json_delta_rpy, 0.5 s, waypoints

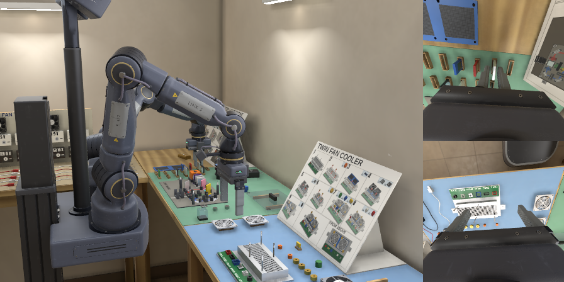R 360 -369 161, 0 0 -100, 0 100 0, 110. L 528 528 34, 0 0 -100, 100 0 0, 18. Base. Camera -68 -1518 605, 30 93 -21, 95 -31 0

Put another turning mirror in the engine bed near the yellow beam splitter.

{"right": {"position": {"x": 0.4, "y": 0.2, "z": 0.3}}, "left": {"position": {"x": 0.3, "y": 0.3, "z": -0.4}, "rotation": {"roll": -0.5, "pitch": 0.0, "yaw": 0.0}, "grip": 0.00}, "base": {"forward": 0.1, "left": 0.1, "turn_left": 0.0}}
